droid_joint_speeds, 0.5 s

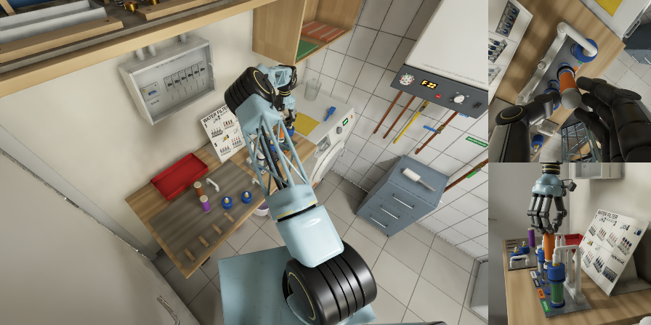R joints -13 69 -52 67 47 65 76, 880 -202 258, -4 -10 -99, -38 -92 10, 34, tips 0 -27 175, 30 19 177, 0 30 179, -30 19 177. Torso joints 780. Camera 14 189 1045, 61 -12 -78, -19 -98 0

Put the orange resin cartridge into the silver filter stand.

[0.01, 0.03, 0.03, 0.00, 0.01, -0.04, 0.00, 0.88, 0.000, 0.000, 0.002, 0.000, 0.000, 0.000, 0.000, 0.000, 0.000, 0.000, 0.000, 0.000, 0.000]
